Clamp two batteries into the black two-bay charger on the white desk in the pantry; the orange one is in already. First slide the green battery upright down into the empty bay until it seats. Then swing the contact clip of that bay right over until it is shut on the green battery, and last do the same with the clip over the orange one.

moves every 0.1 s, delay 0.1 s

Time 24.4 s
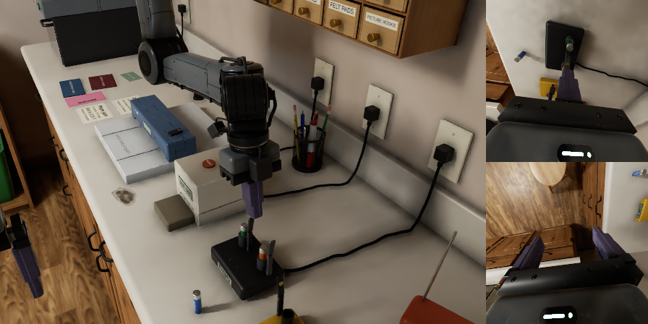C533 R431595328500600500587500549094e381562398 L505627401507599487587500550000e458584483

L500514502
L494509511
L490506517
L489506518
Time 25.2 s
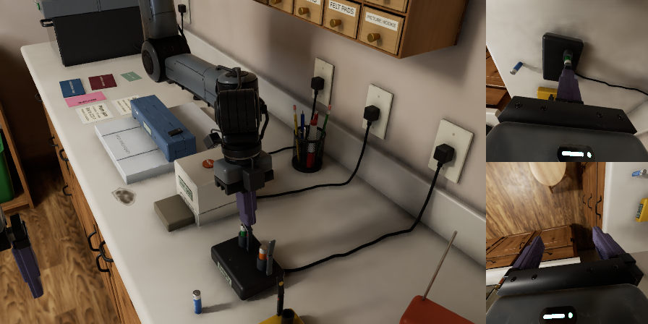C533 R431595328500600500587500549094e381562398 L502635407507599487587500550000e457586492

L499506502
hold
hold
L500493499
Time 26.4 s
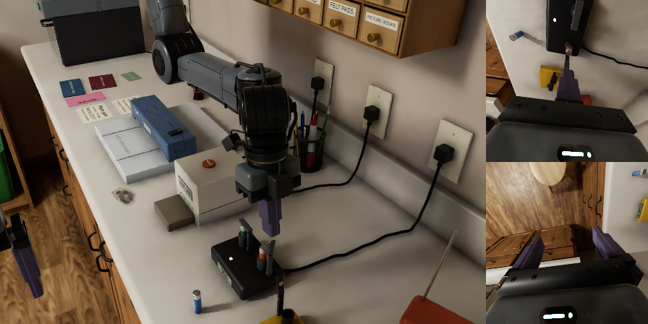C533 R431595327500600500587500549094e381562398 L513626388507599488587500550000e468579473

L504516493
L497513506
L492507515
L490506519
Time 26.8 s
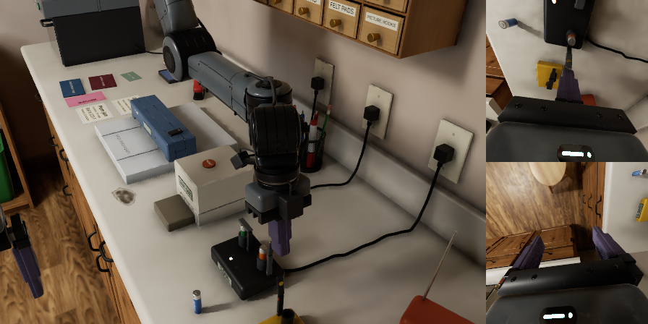C533 R431595327500600500587500549094e381562398 L515631384507599488587500550000e473577471

L489508518
L492510514
L495511509
L497511505
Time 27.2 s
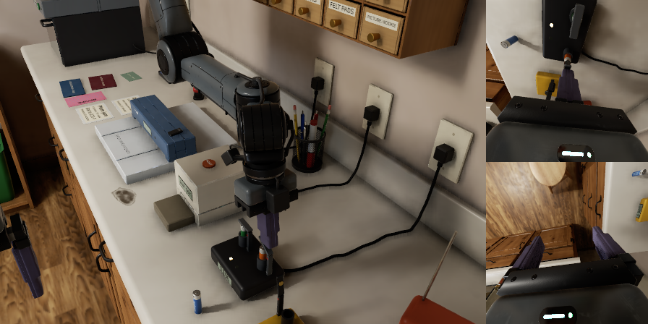C533 R431595328500600500587500549094e381562398 L511634391507599487587500550000e468581478

L498510502
L500506501
hold
hold
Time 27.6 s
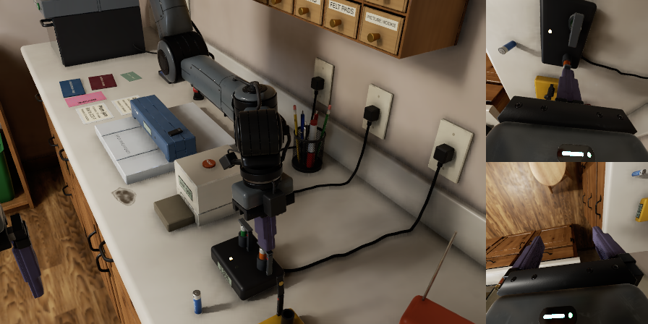C533 R431595328500600500587500549094e381562398 L510637393507599487587500550000e468582480

hold
L497491501
L493477502500500500540
L486467503500500500540
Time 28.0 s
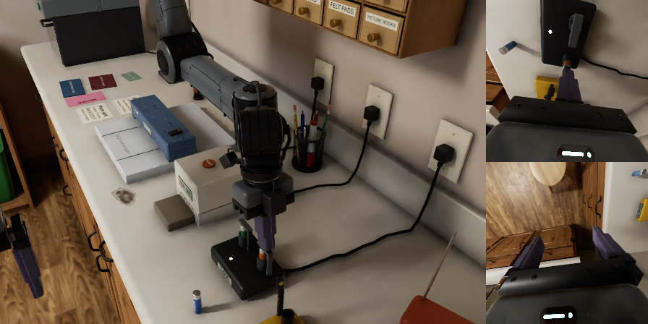C533 R431595328500600500587500549094e381562398 L510636393507599488587500550000e467582480

L479465506500500500540
L473469508500500500540
L472473508500500500540e475502500
L476479506501500500540e479501499
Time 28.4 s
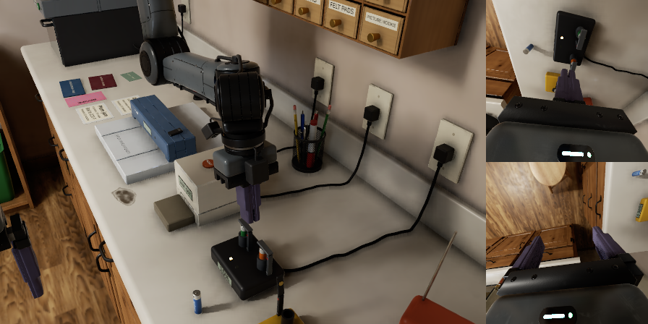C533 R431595328500600500587500549094e381562398 L501622396507599487587500550009e457584480

L482486504501500500540e485501500
L490493502500500500540
L496497500500500500540
L500500500500500500527
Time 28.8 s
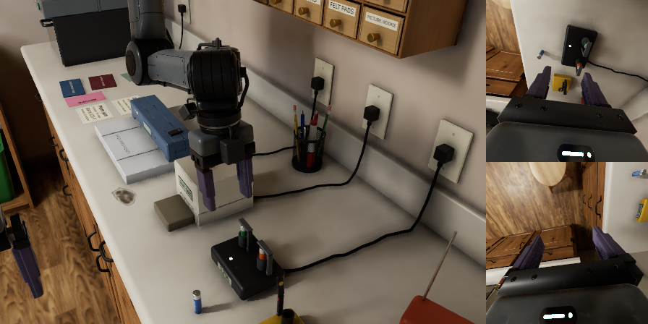C533 R431595328500600500587500549094e381562398 L493615398507599487587500550067e450584480

hold
hold
hold
hold
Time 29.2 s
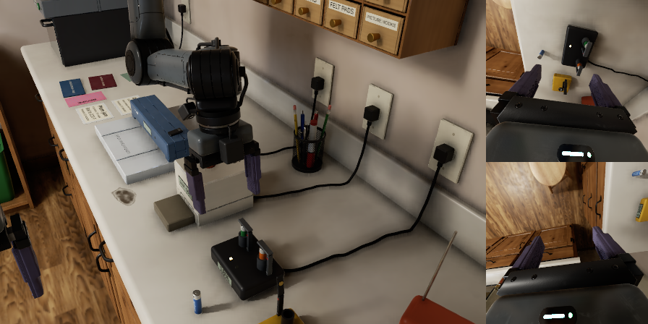C533 R431595328500600500587500549094e381562398 L493615398507599487587500550094e450584480

hold
hold
hold
hold
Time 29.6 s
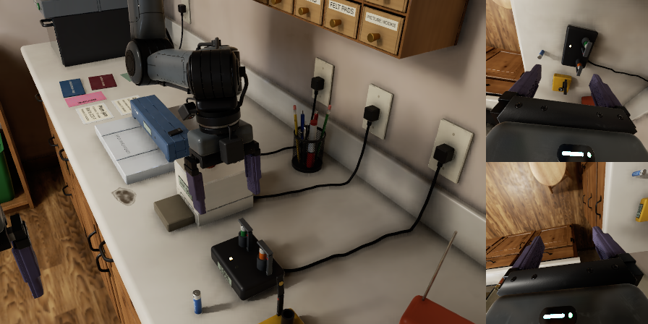C533 R431595328500600500587500549094e381562398 L493615398507599487587500550094e450584480

hold
hold
hold
hold
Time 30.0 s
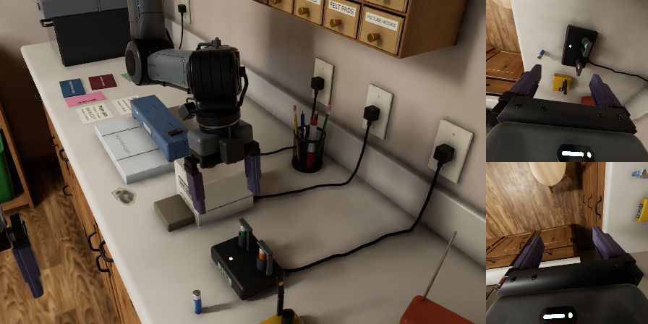C533 R431595328500600500587500549094e381562398 L493615398507599487587500550094e450584480

hold
hold
hold
hold
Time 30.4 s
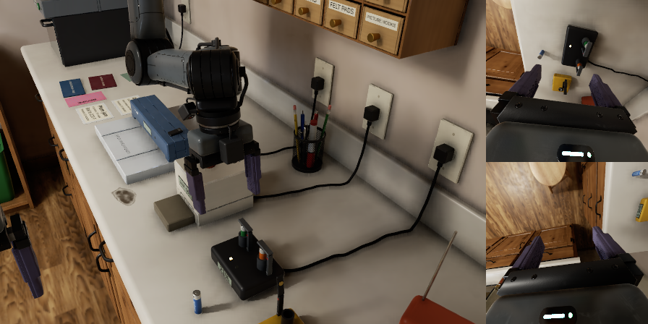C533 R431595328500600500587500549094e381562398 L493615398507599487587500550094e450584480

done
